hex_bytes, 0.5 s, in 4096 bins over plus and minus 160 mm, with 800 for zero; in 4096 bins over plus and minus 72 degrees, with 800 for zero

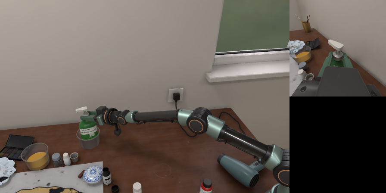R -266 601 803, -80 33 50, 53 0 85, 30. Camera 769, -1 53 85, 100 1 0

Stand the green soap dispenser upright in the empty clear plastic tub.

6418078967FB7FE800FBE
